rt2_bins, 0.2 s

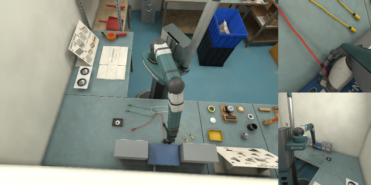R 285 509 37, 63 -2 -77, -70 42 -58, 1, tips 18 35 105, 20 57 107, 6 45 63. Base. Camera 563 559 1267, -25 -40 -88, -85 52 1

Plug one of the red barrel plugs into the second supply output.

0 129 131 128 128 128 128 255 129 129 127 129 127 127 128 128 128 128 128 128
